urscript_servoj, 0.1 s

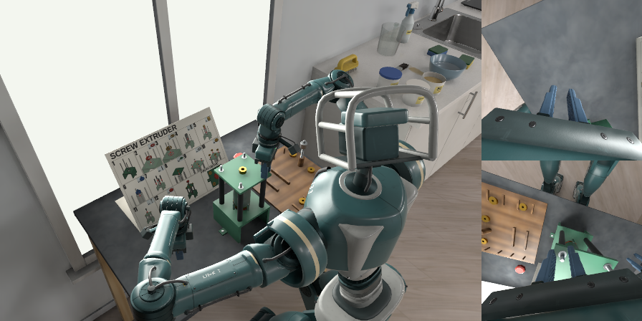R joints 111 13 -85 107 112 -93 -115, 327 20 247, 0 0 -100, -50 87 0, 24. L joints 115 79 -123 124 -92 80 101, 352 340 84, 1 0 -100, 84 -54 1, 22. Torso joints 356. Base. Camera -268 654 1090, 55 -49 -68, -65 -76 2
servoj([1.9403, 0.2311, -1.4922, 1.8661, 1.9632, -1.6159, -2.0021]) # right
rq_move(200) # right
servoj([2.0056, 1.3860, -2.1454, 2.1697, -1.5980, 1.3952, 1.7607]) # left
rq_move(204) # left
set_torso([0.356])
set_base([0.000, 0.000, 0.0000])

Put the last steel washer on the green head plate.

servoj([1.9555, 0.2292, -1.4721, 1.8497, 1.9833, -1.6378, -2.0071]) # right
rq_move(187) # right
servoj([2.0062, 1.3870, -2.1451, 2.1707, -1.5980, 1.3960, 1.7608]) # left
